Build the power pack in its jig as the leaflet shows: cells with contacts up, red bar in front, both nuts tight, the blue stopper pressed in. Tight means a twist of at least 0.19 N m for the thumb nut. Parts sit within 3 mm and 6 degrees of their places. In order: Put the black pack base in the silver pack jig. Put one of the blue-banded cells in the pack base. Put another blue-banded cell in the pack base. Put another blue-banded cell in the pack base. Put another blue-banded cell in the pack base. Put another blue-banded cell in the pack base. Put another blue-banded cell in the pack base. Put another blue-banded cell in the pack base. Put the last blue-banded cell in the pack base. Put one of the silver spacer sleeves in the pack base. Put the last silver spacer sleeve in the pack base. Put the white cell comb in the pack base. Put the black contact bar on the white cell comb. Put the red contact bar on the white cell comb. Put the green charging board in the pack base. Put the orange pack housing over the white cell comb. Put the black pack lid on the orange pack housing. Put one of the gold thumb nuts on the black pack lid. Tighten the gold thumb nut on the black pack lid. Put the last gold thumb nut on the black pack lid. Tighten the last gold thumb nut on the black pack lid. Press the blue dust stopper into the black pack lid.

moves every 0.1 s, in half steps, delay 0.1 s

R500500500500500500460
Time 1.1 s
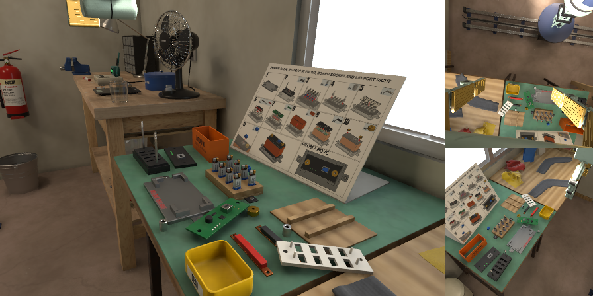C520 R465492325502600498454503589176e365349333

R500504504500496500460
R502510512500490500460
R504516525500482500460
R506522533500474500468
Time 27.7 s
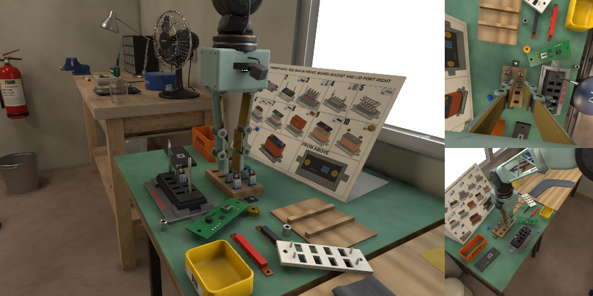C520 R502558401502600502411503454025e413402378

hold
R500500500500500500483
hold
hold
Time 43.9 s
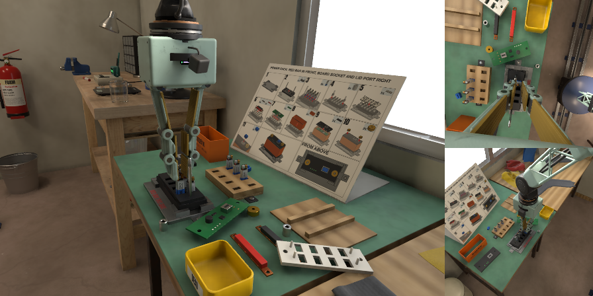C520 R475554383502600502411503454015e401382368

hold
R500500500
R500500500500500500514
R500500500500500500510
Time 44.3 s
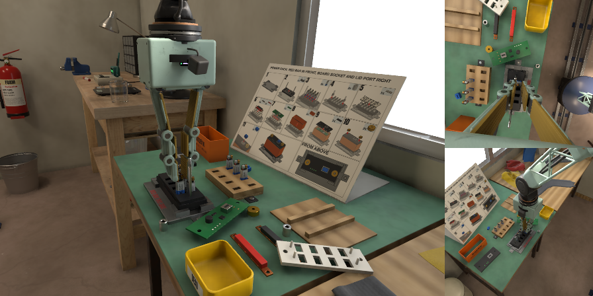C520 R475555383502600502411503454015e401382368

hold
hold
hold
hold
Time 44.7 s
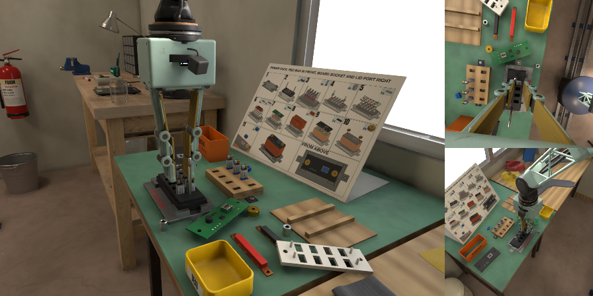C520 R475555383502600502411503454025e401382368

R504486503
R510474506
R532476522
R554492537
R569504549
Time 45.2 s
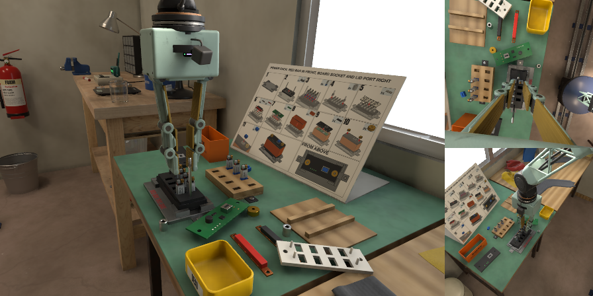C520 R478550385503600502411503454025e400382369

R576506553
R582504556
R585502557
R579500551
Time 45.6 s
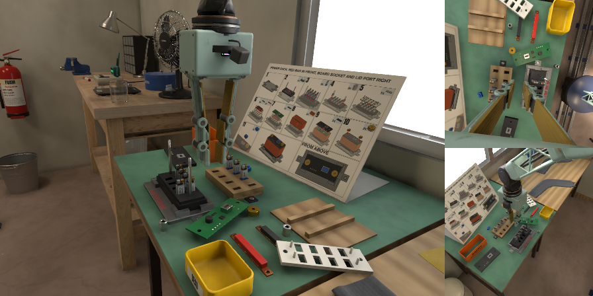C520 R494551396501600501411501454025e408393375

R569502545
R552510534
R534516521
R516522509
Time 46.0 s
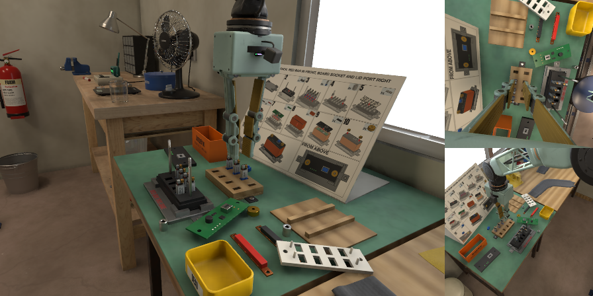C520 R508551405500600501411501454025e415405380

R506526503
R500528500
R499526498
R500514500
